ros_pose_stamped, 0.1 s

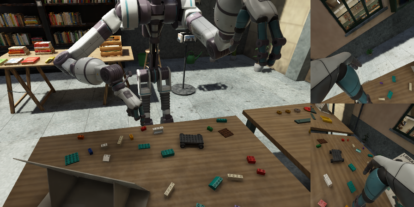R 547 -263 177, -5 8 -100, 91 42 -1, 63, tips 22 0 155, 22 111 154, 8 55 93. L 860 43 571, 0 0 -100, -100 0 0, 119, tips 21 14 152, 30 -130 154, 6 -130 154. Base. Camera 1310 -371 723, -83 23 -52, 27 96 -1
right_pose: {position: {x: 0.5474, y: -0.2629, z: 0.1772}, orientation: {x: -0.537, y: -0.842, z: -0.024, w: 0.042}}
right_gripper: {position: 0.0627}
right_thumb: {thumb_x: 0.0217, thumb_y: -0.0004, thumb_z: 0.1547}
right_index: {index_x: 0.0216, index_y: 0.1109, index_z: 0.1543}
right_middle: {middle_x: 0.0084, middle_y: 0.0546, middle_z: 0.0933}
left_pose: {position: {x: 0.8598, y: 0.0432, z: 0.5707}, orientation: {x: 0.707, y: -0.707, z: -0.001, w: 0.001}}
left_gripper: {position: 0.1190}
left_thumb: {thumb_x: 0.0214, thumb_y: 0.0135, thumb_z: 0.1519}
left_index: {index_x: 0.0299, index_y: -0.1296, index_z: 0.1536}
left_middle: {middle_x: 0.0058, middle_y: -0.1301, middle_z: 0.1545}
base: {forward: 0.0000, left: 0.0000, turn_left: 0.000}

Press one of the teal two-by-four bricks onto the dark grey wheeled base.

right_pose: {position: {x: 0.6134, y: -0.2418, z: 0.1613}, orientation: {x: -0.604, y: -0.794, z: -0.044, w: 0.056}}
right_gripper: {position: 0.0580}
right_thumb: {thumb_x: 0.0217, thumb_y: 0.0036, thumb_z: 0.1527}
right_index: {index_x: 0.0216, index_y: 0.1079, index_z: 0.1543}
right_middle: {middle_x: 0.0080, middle_y: 0.0544, middle_z: 0.0932}
left_pose: {position: {x: 0.8595, y: 0.0438, z: 0.5709}, orientation: {x: 0.707, y: -0.708, z: 0.000, w: 0.002}}
base: {forward: -0.0001, left: 0.0002, turn_left: 0.000}
